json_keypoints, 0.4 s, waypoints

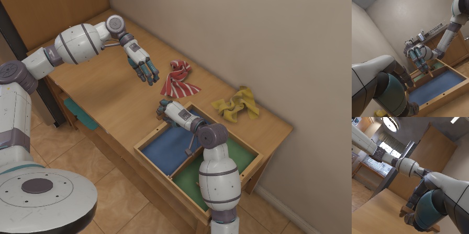R 670 156 189, 1 68 -73, -1 73 68, 10, tips 20 42 153, 28 72 155, 6 73 154. L 739 324 225, 0 -42 -91, 1 91 -42, 40, tips 21 -27 153, 30 -88 154, 5 -88 154. Base. Camera 227 -364 1114, 41 42 -81, 70 -71 -1
{"right": {"points": [668.7, 74.3, 276.2, 670.5, 145.3, 178.4, 670.1, 167.1, 198.7], "thumb": [20.5, 42.3, 152.9], "index": [28.3, 72.2, 154.6], "middle": [5.5, 72.9, 154.5]}, "left": {"points": [738.9, 374.3, 333.8, 739.1, 351.7, 212.1, 738.7, 296.9, 237.3], "thumb": [21.4, -27.4, 153.4], "index": [29.8, -88.2, 154.4], "middle": [5.5, -88.2, 154.3]}, "base": [0.0, 0.0, 0.000]}

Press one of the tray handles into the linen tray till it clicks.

{"right": {"points": [672.4, 147.1, 278.6, 672.5, 170.5, 160.5, 672.3, 189.8, 166.0], "thumb": [23.8, 72.2, 140.9], "index": [28.7, 51.9, 146.5], "middle": [5.8, 63.3, 150.1]}, "left": {"points": [738.8, 374.6, 333.7, 739.0, 351.9, 212.0, 738.6, 297.1, 237.2], "thumb": [21.4, -26.9, 153.3], "index": [29.7, -88.7, 154.2], "middle": [5.5, -88.0, 154.2]}}
